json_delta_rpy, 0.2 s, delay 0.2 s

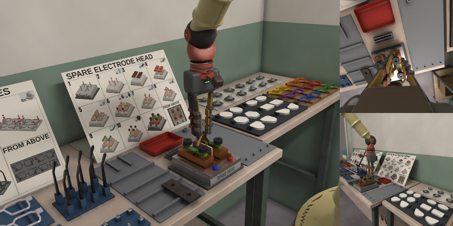R 626 78 924, -1 0 -100, 20 -98 0, 26. Base. Camera -192 401 1342, 89 -25 -38, -29 -96 -5

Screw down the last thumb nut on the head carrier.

{"arm": {"grip": 0.12}}
